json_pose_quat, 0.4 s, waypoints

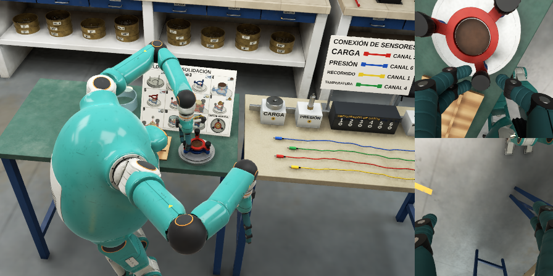R 297 -383 162, 0 0 -100, 0 100 0, 126, tips 0 -75 146, 12 74 147, -12 74 147. L 320 109 84, 1 2 -100, -19 -98 -3, 33, tips 0 25 146, 12 -24 147, -12 -25 147. Base. Camera -185 -1083 1260, 34 67 -66, 91 -42 4
{"right": {"position": [0.297, -0.383, 0.162], "rotation": [0.002, 0.001, -1.000, -0.001], "gripper": 0.126, "thumb": [0.000, -0.075, 0.146], "index": [0.012, 0.074, 0.147], "middle": [-0.012, 0.074, 0.147]}, "left": {"position": [0.320, 0.109, 0.084], "rotation": [0.013, -0.995, 0.097, -0.006], "gripper": 0.033, "thumb": [0.000, 0.025, 0.146], "index": [0.012, -0.024, 0.147], "middle": [-0.012, -0.025, 0.147]}, "base": [0.000, 0.000, 0.000]}

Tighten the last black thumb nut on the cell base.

{"left": {"position": [0.322, 0.110, 0.084], "rotation": [0.015, -0.946, -0.323, -0.001], "index": [0.012, -0.024, 0.146]}}
